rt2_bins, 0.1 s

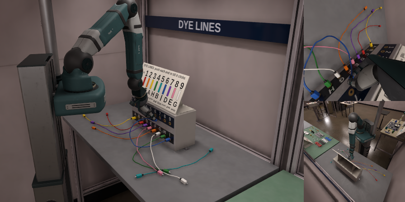R 405 229 139, 63 -27 -73, -21 84 -50, 0, tips 16 37 124, 16 60 125, 6 45 63. Base. Camera 118 -1139 737, 19 92 -34, 98 -21 -1

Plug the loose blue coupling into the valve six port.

0 123 129 132 136 117 132 255 128 125 130 127 131 130 128 128 128 128 128 128
